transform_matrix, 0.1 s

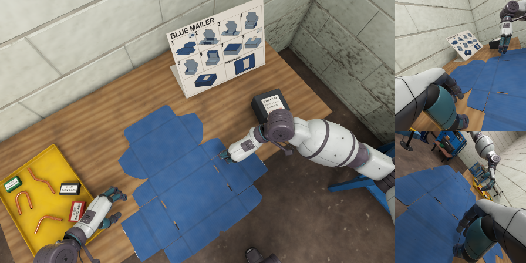R 604 -192 46, 28 4 -96, 2 100 4, 29, tips 21 34 153, 30 82 155, 6 83 155. L 668 279 76, 0 -30 -95, -68 70 -22, 40, tips 21 -28 153, 30 -89 155, 6 -89 155. Base. Camera 483 57 978, 28 -18 -94, -56 -83 0
right matrix: -0.960 0.020 0.279 0.604 0.031 0.999 0.037 -0.192 -0.278 0.045 -0.959 0.046; gripper: 0.029; thumb: 0.021 0.034 0.153; index: 0.030 0.082 0.155; middle: 0.006 0.083 0.155
left matrix: -0.730 -0.683 -0.003 0.668 -0.651 0.697 -0.301 0.279 0.208 -0.217 -0.954 0.076; gripper: 0.040; thumb: 0.021 -0.028 0.153; index: 0.030 -0.089 0.155; middle: 0.006 -0.089 0.155
base: 0.000 0.000 0.000

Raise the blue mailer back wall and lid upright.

right matrix: -0.959 0.022 0.281 0.593 0.035 0.999 0.041 -0.178 -0.280 0.049 -0.959 0.047; gripper: 0.033; thumb: 0.021 0.031 0.153; index: 0.030 0.085 0.155; middle: 0.006 0.086 0.155
left matrix: -0.623 -0.782 -0.024 0.672 -0.722 0.586 -0.368 0.278 0.302 -0.212 -0.929 0.081; gripper: 0.045; thumb: 0.021 -0.024 0.153; index: 0.030 -0.093 0.155; middle: 0.006 -0.093 0.155
